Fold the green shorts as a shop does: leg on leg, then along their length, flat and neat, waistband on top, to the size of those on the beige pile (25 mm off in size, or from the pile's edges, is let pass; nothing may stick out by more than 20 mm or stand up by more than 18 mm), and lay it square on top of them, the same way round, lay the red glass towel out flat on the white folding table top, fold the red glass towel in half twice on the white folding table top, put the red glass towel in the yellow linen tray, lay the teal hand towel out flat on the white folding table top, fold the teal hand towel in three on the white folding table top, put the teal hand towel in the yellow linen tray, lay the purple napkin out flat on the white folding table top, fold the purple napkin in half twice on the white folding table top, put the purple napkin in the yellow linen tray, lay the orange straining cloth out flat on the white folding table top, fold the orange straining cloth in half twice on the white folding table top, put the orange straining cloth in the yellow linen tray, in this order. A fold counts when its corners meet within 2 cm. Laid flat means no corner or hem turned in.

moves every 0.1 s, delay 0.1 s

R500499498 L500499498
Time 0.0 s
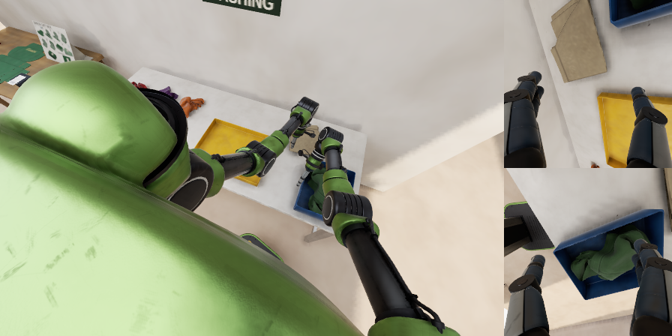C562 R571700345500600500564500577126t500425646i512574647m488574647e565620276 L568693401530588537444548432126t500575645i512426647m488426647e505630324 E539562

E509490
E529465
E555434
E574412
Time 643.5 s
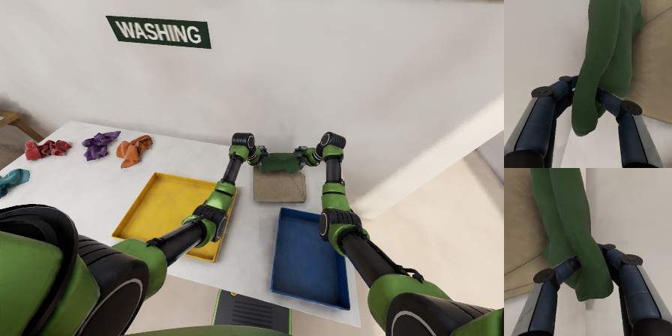C552 R561673405462563568508429570003t500493644i512511648m488513648e567634294 L516673406543563565502571430002t500506643i512487647m488487647e464641301 E508552

hold
hold
R499498498
R499498497
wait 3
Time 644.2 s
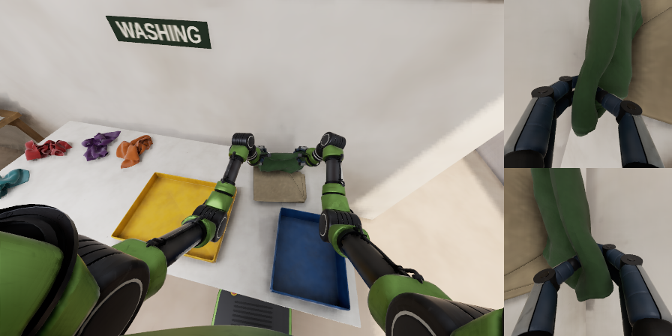C552 R561672405462563568508429570003t500493644i512511648m488513648e567635294 L516673406543563565502571430002t500506643i512487647m488487647e464641301 E508552

R500500495 L499500496499499500500
R500502491499500500500 L499501492499499501500
R501504486499500499500 L499503486
R501505482498500499500 L498505482498500501500
R500508479498500499500 L498507480498500501500
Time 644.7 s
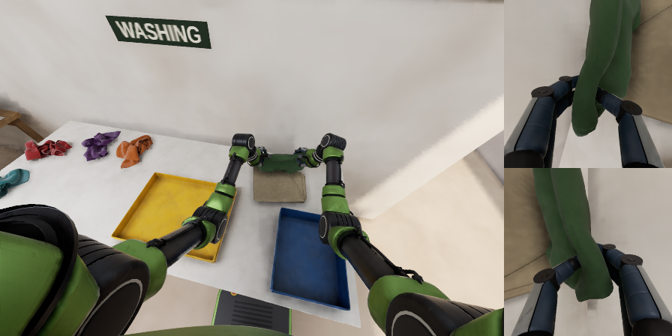C552 R561676399462563568508429570003t500493644i512511648m488513648e567639289 L516676400542564565502571429002t500506643i512487647m488487647e464644296 E508552

R500508479498500499500 L498508480498500502500
R500510479498500498500 L498510480498500502500
R500510481498500498500 L498510481498500502500
R500512481498499498500 L498512481498500502500
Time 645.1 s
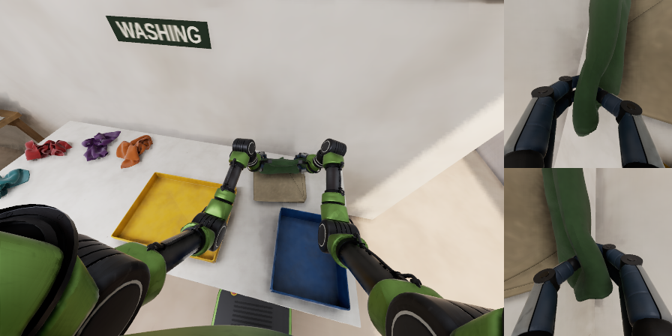C552 R561677396463565566507431572003t500492644i512511648m488513648e566640287 L515677397541566563501569427002t500506643i512487647m488487647e463645295 E508552

R500513482498499498500 L498513482498500503500
R500514483498499497500 L498514483
R500515484 L498514483498501502500
R500515484498499498500 L498515483498501502500
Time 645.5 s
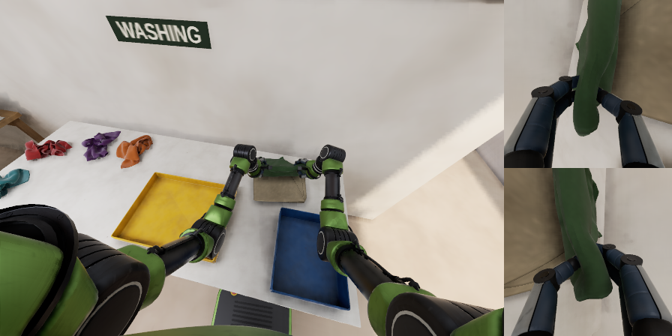C552 R561681390464568564504432574003t500492644i512511648m488513648e565644282 L515681391540568561499567426002t500506643i512487647m488487647e462647290 E508552

R500515484498499498500 L498515483498501503500
R500514484498499497500 L498515484
R500514484498499497500 L498515483498500503500
R499513483 L498514483498501503500
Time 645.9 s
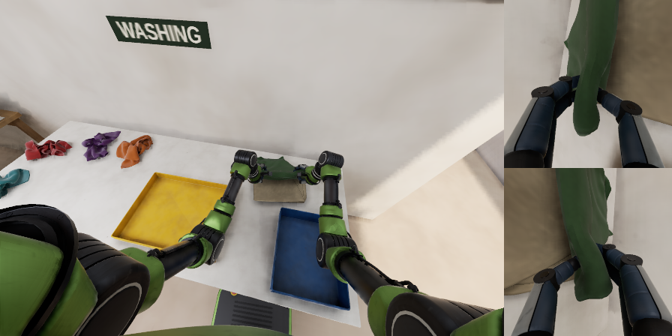C552 R561687385465570562502434575003t500492644i512511648m488513648e564646278 L515687386539570560496566425002t500506644i512487647m488487647e461649286 E508552

R499513483498500498500 L498514483498501503500
R499513482498500497500 L498514483498501502500
R500513482498499497500 L498514483498501502500
R500514482498499497500 L498514482498501503500
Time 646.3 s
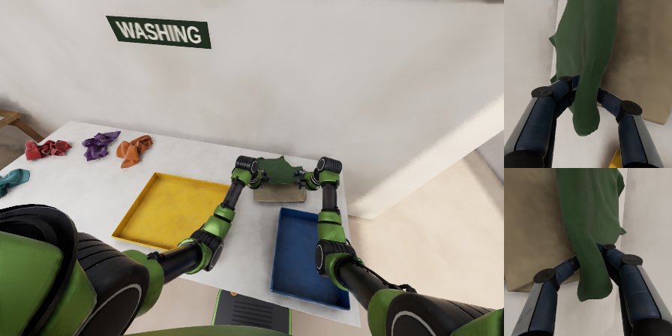C552 R560692379467572561500435576003t500492644i512511648m488513648e563649274 L515692380537573558494564423002t500506644i512487647m488487647e460651282 E508552

R500513483497499497500 L498513482498501503500
R500511485 L499511485
R500508488498499498500 L498509488499500502500
hold
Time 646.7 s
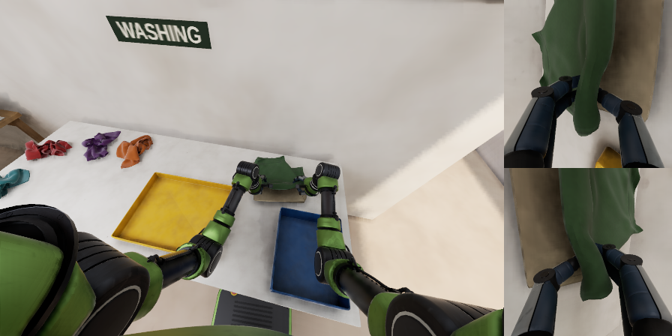C552 R560697373468575558497438578003t500492644i512511648m488513648e562651269 L515697375536575556491562422002t500506644i512487647m488487647e460652279 E508552

L498502496
R500500498
hold
hold
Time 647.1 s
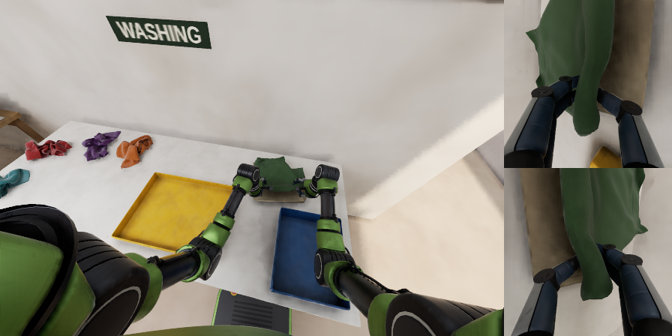C552 R560698372468575557496438579003t500492644i512511648m488513648e562651268 L515698373536575555490562422002t500506644i512487647m488487647e459653278 E508552

R501500498 L498500498499500501500
R501501497 L499501496
R501503495500500499500 L498503494499500502500
R500505493499499498500 L498505492499501502500
R500506492 L497505492499501502500
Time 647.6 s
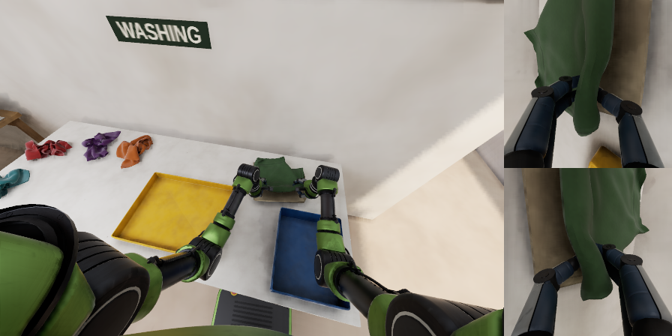C552 R560699371468575557496438579003t500492644i512511648m488513648e562651268 L515699372535576555489561422002t500506644i512487647m488487647e459653277 E508552

R500505492499499498500 L497506491499501502500
R501505492499499498500 L497506491499501502500
R501505492499499498500 L498506490499501502500
R501505491499499497500 L498505491499501502500
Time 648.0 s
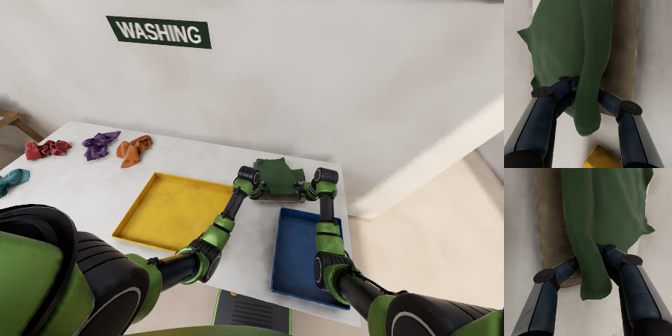C552 R560701369469576556493439579003t500492644i512511648m488513648e561652266 L514701370535577553487560421002t500507644i512487647m488487647e459653276 E508552

R500506491 L498506491499501503500
R500506490499499497500 L498506491499502503500
R500506491499498498500 L498507491
R501506492499498498500 L498506492499501502500
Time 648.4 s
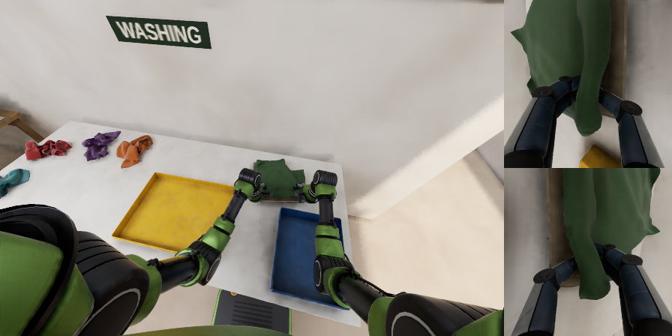C552 R560703366470577556491440579003t500492645i512511648m488513648e561653264 L514703367534578552484560421003t500507644i512487647m488487647e459654275 E508552

R501505493 L498506493499501502500
R501505494
hold
hold
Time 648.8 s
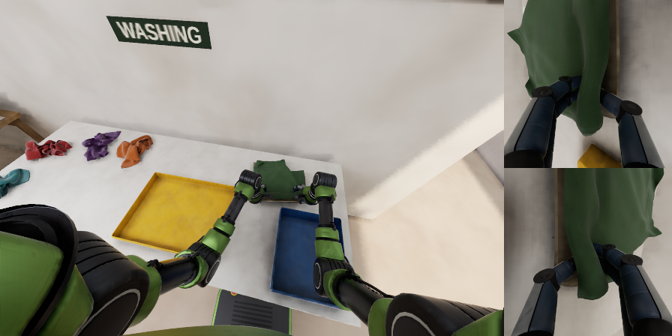C552 R560704365470578555489439579004t500491645i512511648m488513648e560653263 L514704366534578552482560422003t500507644i512487647m488486647e459654274 E508552

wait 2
R500502498t500528483i500474487m500472486 L499502498t500474484i500526488m500526488
R499500500t500515491i500484492m500482492 L499500499t500487492i500515493m500515493
R499497502t500496499i500501498m500499498 L499498501t500505500i500500498m500501498
R499496503t500495500i500502499 L499497502t500508501i500499499m500499499
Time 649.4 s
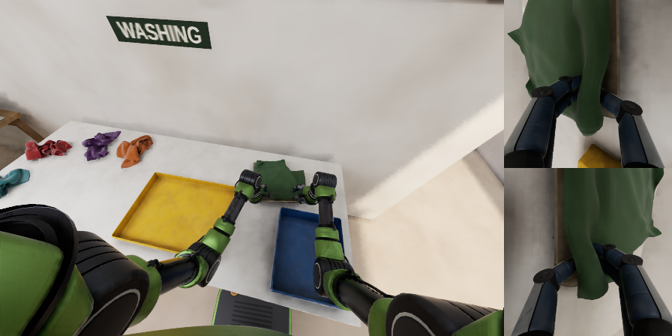C552 R560704365470578555489440579005t500490645i512511647m488513648e560653263 L514704366533579552482559422004t500508644i512487647m488486647e459654274 E508552

R500494504499500499500t500486500i500511499m500509498 L500495504t500517501i500489499m500490499
R500493505t500492501i500507500m500505499 L500493505t500511501i500493500m500495500
R500493505t500484500i500513500m500514499 L500493504t500517500i500487500m500488500
R500494504t500481499i500513500m500513500 L500495503t500519499i500489500m500489500
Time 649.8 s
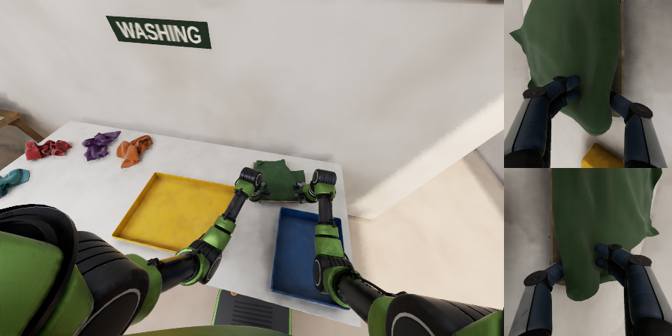C552 R560702367471579554488441580022t500479645i512519646m488519646e560653265 L514702368533579551482559421025t500522645i512480646m488480646e459653276 E508552

Rt500488500i500510500 Lt500518499
Rt500492500m500505501 Lt500514499i500495500
L499500499t500510500
R499500499 Lt500507501
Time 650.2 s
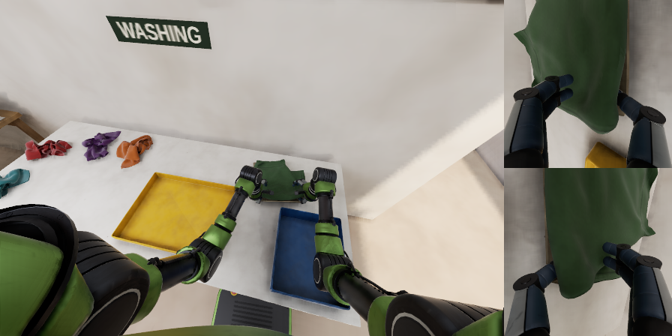C552 R560701368471579554488441580046t500467645i512530646m488530646e561652266 L514701369533579551482559421048t500535644i512470646m488470646e460653277 E508552

Rt500498501 Lt500505502
Rt500499501 Lt500504502
Lt500503502
Rt500500501 Lt500502502
Lt500501501
R500500499 L499502499t500500501
R501500497t500500501 L498502498t500500501
R502499495t500499500i500501500m500501500 L497501495t500498500i500502500m500502500
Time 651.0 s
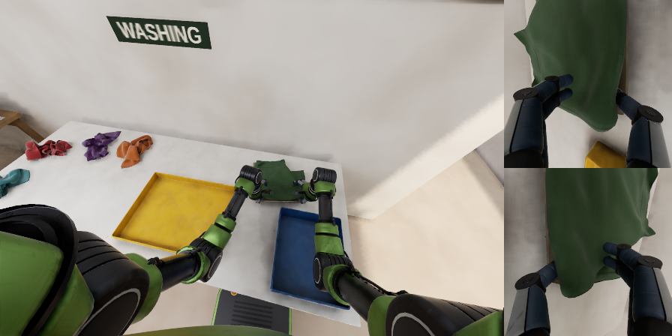C552 R560701368471579554488441580045t500468646i512530646m488530647e561652266 L514700369533580551482558421048t500535646i512470646m488470646e460653277 E508552

R504499491501500501500 L494501493501500500500t500492498i500506499m500507499
R505498489 L493500490t500499499i500499500m500499500
R506497488 L492499489501500499500
R506497488501500500500 L492498488501500499500t500502501i500496501m500496501
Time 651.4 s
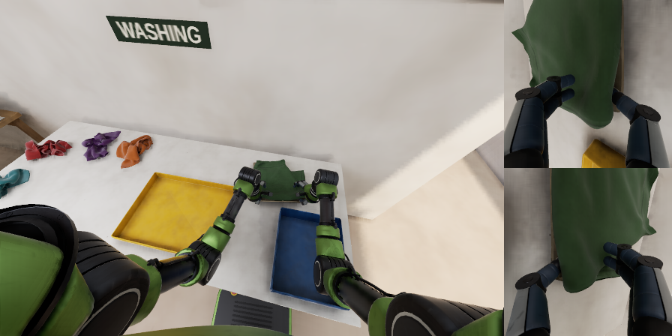C552 R561701365470578555488440579046t500467646i512531646m488530647e561653263 L513701366533579551482559421039t500530645i512473646m488473646e458654274 E508552

R506498488t500501500 L492499489
R506498489 L493499489
R506498489 L493499489
R505498489 L494498490
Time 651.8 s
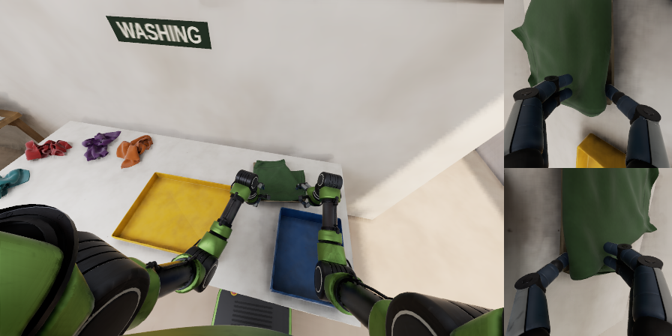C552 R563700361470578555488440579046t500467646i512531646m488531647e561654260 L510701363533579552482559421045t500532646i512470647m488469647e456655270 E508552

R504499491 L495498491
R503499494 L496498493
R501500496 L498499496
hold
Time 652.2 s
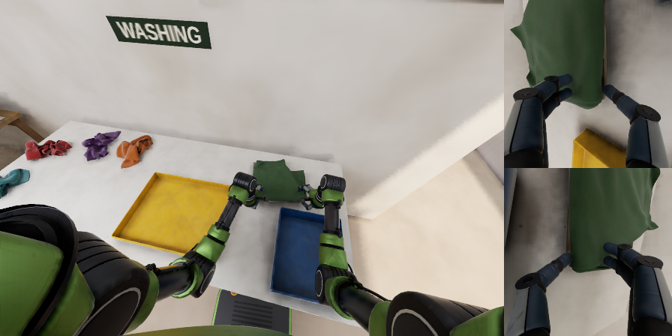C552 R565700358470578555488439579046t500468646i512531646m488531647e561655257 L508700360533579552482559422045t500532646i512469647m488469647e455656267 E508552

hold
hold
hold
R500490498503500500500 L499491498502500500500
R501480497505499500500 L499481497504499500500t500499500i500501500m500501500
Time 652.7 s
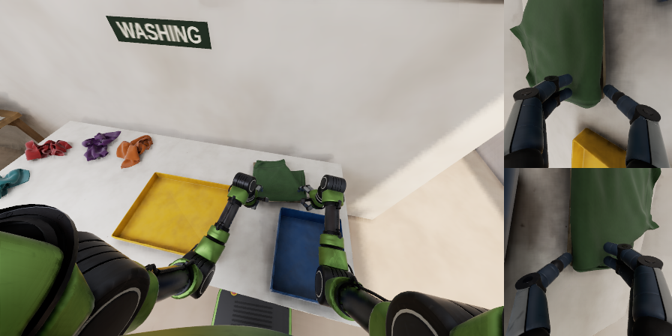C552 R565700358470578555488440579046t500468646i512531646m488531647e561655257 L508700360533579552482559422045t500532646i512469647m488469647e454656267 E508552

R502469497508498500500 L500469497506498499500t500495499i500503499m500504499
R502464501510497500500 L500464500507496497500t500496500i500503500m500504500
R502467512509494501500 L501466512505491494500t500495500i500505500m500505500
R502474523506492502500t500502500m500499500 L503474524502487491500t500496500i500508500m500504500
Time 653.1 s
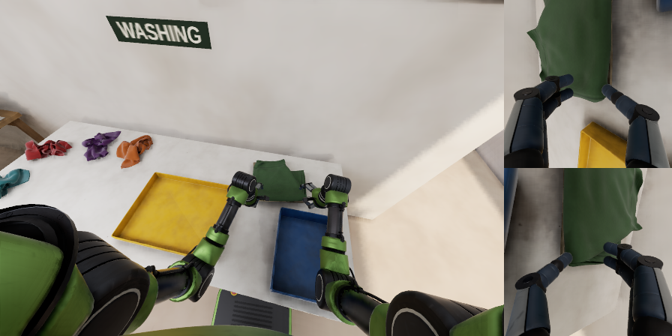C552 R566691358469573561487433573046t500468646i512531646m488531647e560656254 L508691359533575557484564425040t500529645i512471646m488472646e454656265 E508552

R502480534504490502500t500501500i500499500 L504480536500485489500t500495500i500505500m500505500
R503484538504490502500 L505483540499484488500t500495500i500505500m500505500
R503484537504490502500 L505483539499484488500t500495500i500504500m500505500
R503483534504490502500 L504482535498484488500t500498500i500502500m500502500
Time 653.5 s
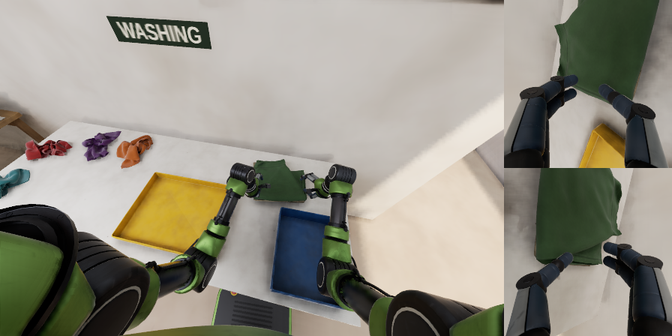C552 R567683368461568561481429567044t500469646i512530646m488530647e563653264 L510683370531571563505566425029t500523645i512477646m488477647e456655272 E508552

R502483531504490502500 L504483532498484488500t500488496i500510497m500509497
R502484530504490501500 L504483532497484488500t500495498i500503499m500503499
R502486530505490501500 L503485532497485488500t500488496i500509498m500509498
R503486531505491501500 L503486532496485488500t500505503i500497502m500498502
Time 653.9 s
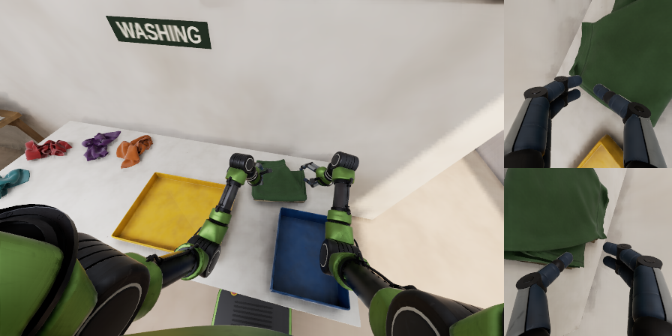C552 R567678379452564559475425561044t500469646i512530646m488530647e567647276 L511678382528568567529561426014t500515643i512484645m488483645e459652280 E508552

R503487530504491501500 L503487532496485488500t500506503i500496502
R502487529504491501500 L503487532496485487500t500508503
R501488528504491501500 L504487531496485487500
R501489528504492501500 L504488530495485488500
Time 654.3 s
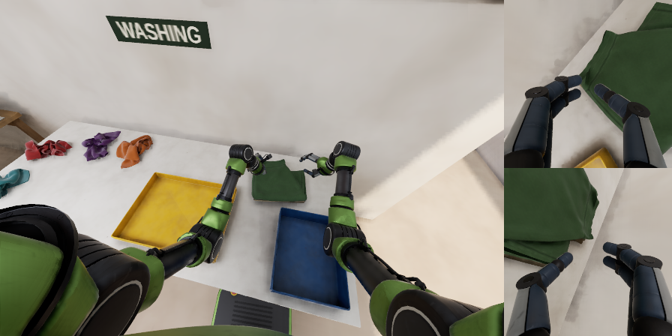C552 R568673390444561556469422554044t500469646i512530646m488530647e570640286 L512673394526568569550551430020t500519646i512482647m488482647e460648289 E508552

R502490529504492501500 L503488530495485488500m500499500
R502490529505492501500 L503489530494485488500
R502491529505492501500 L503490530494486487500
R502491528504493500500 L503491529494487487500
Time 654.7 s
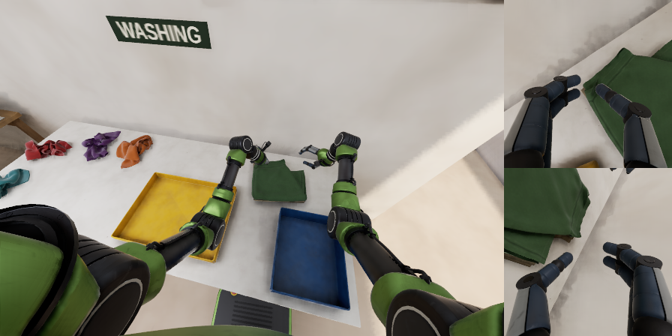C552 R569670401437557553465419546044t500469646i512530646m488530647e574631296 L514669405523569569569538439022t500520646i512481647m488481647e462644297 E508552

R502493523503494500500 L502493525495488489500
R501494517503495500500 L501494519496491492500
R500496508 L501496510
L500497503500498498500
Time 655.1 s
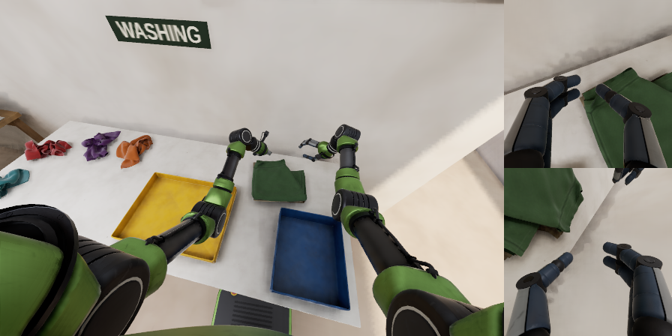C552 R570671406432554550462416540044t500469646i512530646m488530647e576624302 L515670411522571567582524448022t500520646i512481647m488481647e463641300 E508552

hold
hold
R499499499
hold
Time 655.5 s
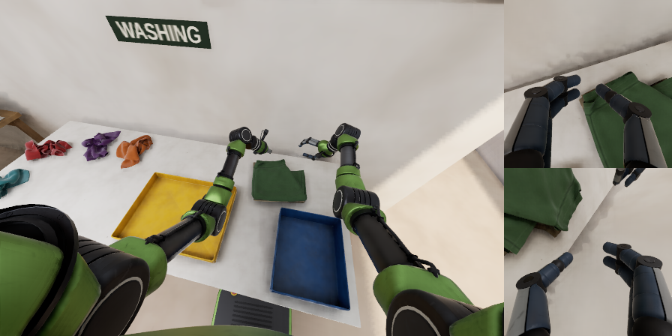C552 R570670407432554550462416539044t500469646i512530646m488530647e577622302 L515669412522571567583522449022t500520646i512481647m488481647e463641301 E508552

hold
hold
R499503498e501500503 L500503499e501502503
R499510498e501508503 L500510499e501509503
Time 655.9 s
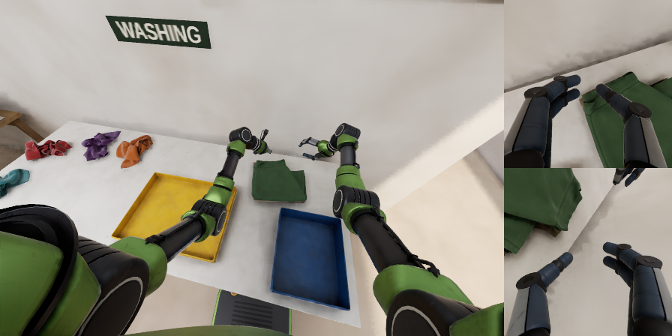C552 R570670407432554550462416539044t500469646i512530646m488530647e577622303 L515669412522571567583522449022t500520646i512481647m488481647e463641301 E508552

R499520498e501516503 L500520499e501517503
R500527499e501520503 L499527499e500523502
R500530499e501521503 L499530499e500525502
R500527499e501522503 L499528499e500524502
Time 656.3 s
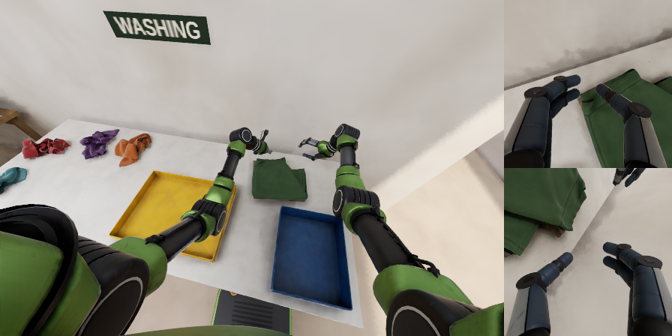C552 R571668415431554549461416538044t500469646i512530646m488530647e580619311 L517667419521571567584522450022t500520646i512481647m488481647e466638308 E508552

R499525498e500522503 L499526499e500524502
R499523498e500522502 L499523499e501523503
R499524498e500521503 L499524499e501523502
R499523499e500521503 L500523499e501523503
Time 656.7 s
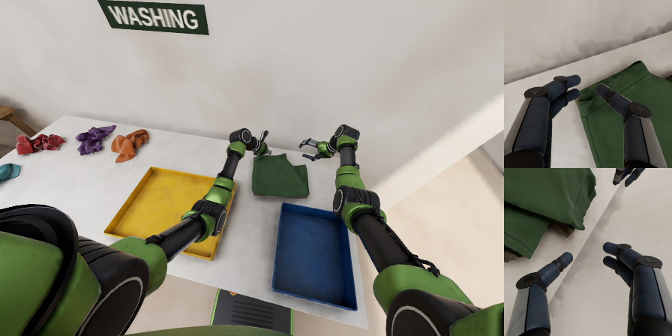C552 R569675410432554549462416539044t500469646i512530646m488530647e576625306 L515674415522571567583522449022t500520646i512481647m488481647e463644304 E508552

R499521499e500521503 L500522499e501523503
R499516499e500522502 L500517499e501523503
hold
R499503498
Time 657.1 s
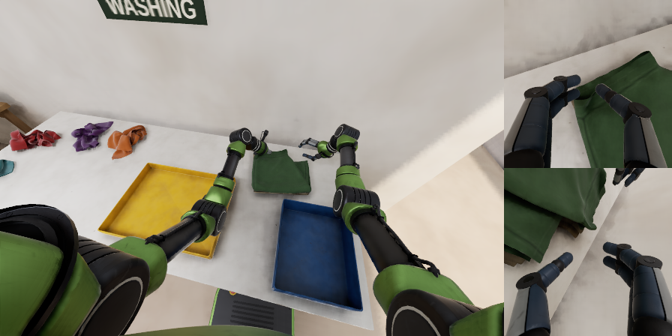C553 R567669409432554549461416538044t500469646i512530646m488530647e575620305 L512668414522571567583522450022t500520646i512481647m488481647e461639302 E508552

hold
hold
hold
hold
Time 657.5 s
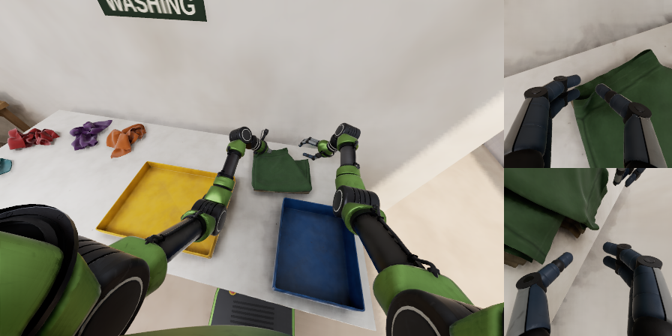C552 R571669412431554549461416538044t500469646i512530646m488530647e579621308 L516668416521571568584522450022t500520646i512481647m488481647e466639305 E508552

R497499499
R494499499500499499500t500499500i500501500m500501500
R489499500500498498500
R486499500500497498500i500502500m500502500
R484500501499497497500t500499500
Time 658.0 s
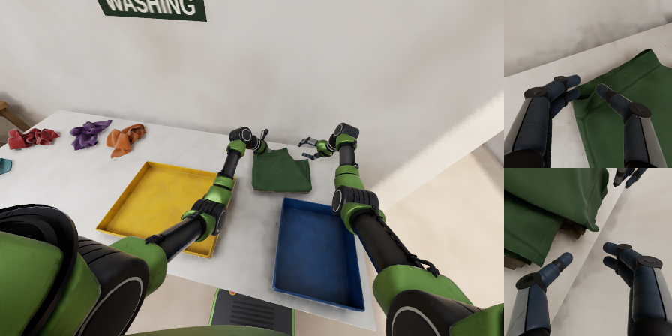C552 R569669412431555548460417538045t500468646i512530646m488530647e578621308 L516668416521571568584522450022t500520646i512481647m488481647e466639305 E508552

R484501501499497497500t500499500
R484501501499497497500
R484502501t500498500i500501500m500501500
R484501501500497497500
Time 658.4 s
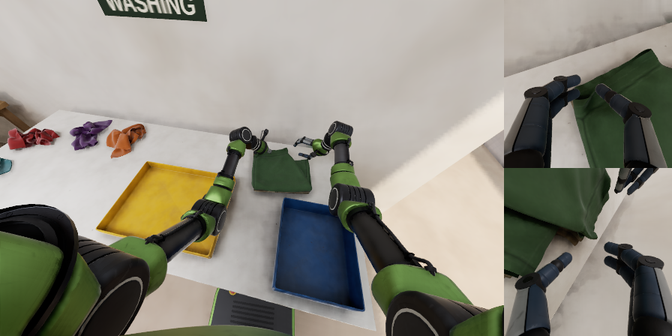C552 R564669413432557545456418537047t500467646i512532646m488531647e576620309 L516668416521571568584522450022t500520646i512481647m488481647e466639305 E508552

R484502501500497497500i500501500m500501500
R484503501
R485505501
R487506501500499499500
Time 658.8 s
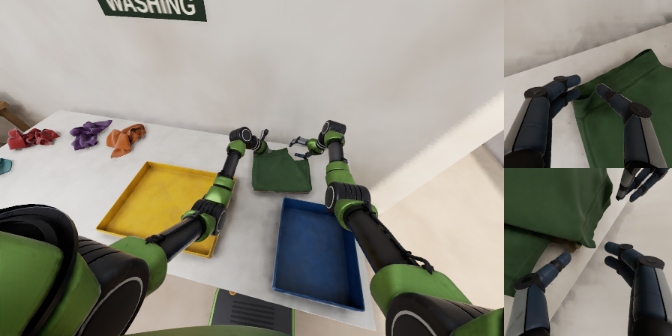C552 R559671414432560542452420536049t500466646i512532646m488532647e573619311 L516668416521571568584522450022t500520646i512481647m488481647e466639305 E508552

R487507501
R487506501
R486505502
R486502503
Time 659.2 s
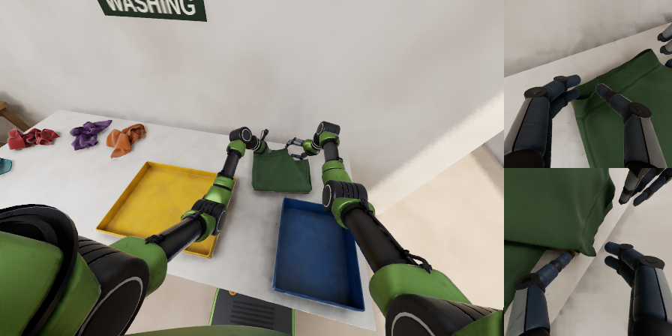C552 R554673414432560542451420536049t500466646i512532646m488532647e571618312 L516668416521571568584522450022t500520646i512481647m488481647e466639305 E508552

R485501504
R486500504
R486499505
R489499504
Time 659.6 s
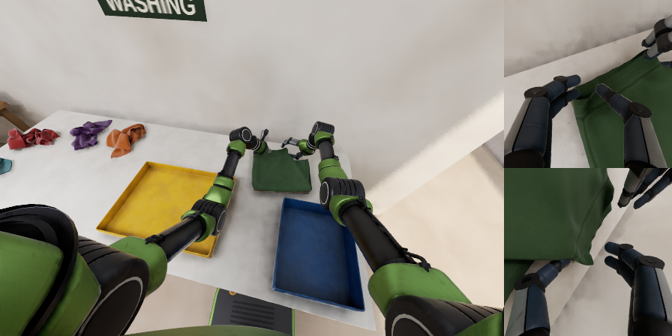C552 R549674416432560542451420536049t500466646i512532646m488532647e568615313 L516668416521571568584522450022t500520646i512481647m488481647e466639305 E508552

R491499503
R494499501
hold
hold
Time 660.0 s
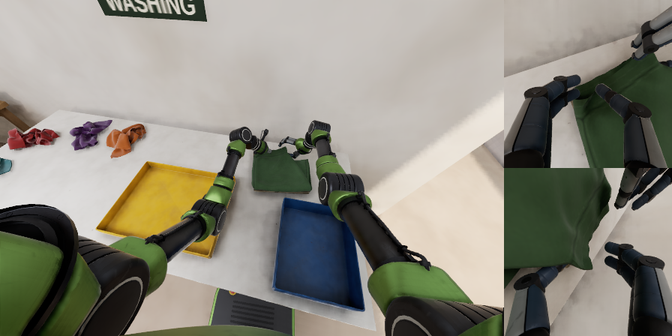C552 R546674418432560542451420536050t500466646i512532646m488532647e567612315 L516668416521571568584522450022t500520646i512481647m488481647e466639305 E508552

hold
R501499497t500501499m500499500
R501500496t500506498i500496499m500495499
R502502494t500504500i500497500m500496500
R503503493500501501500t500508500i500491500m500491500
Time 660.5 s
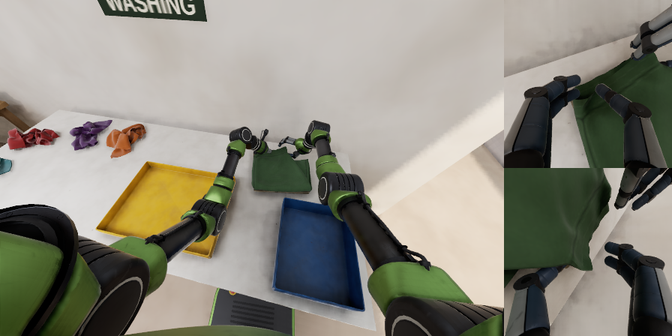C552 R546675418432560542451420536048t500467645i512532646m488531647e567613315 L516668416521571568584522450022t500520646i512481647m488481647e466639305 E508552

R503503494i500491501m500496500
R504504495t500507500m500492500
R503505495t500507500i500495500m500498500
R504506496t500509498i500494498m500492498
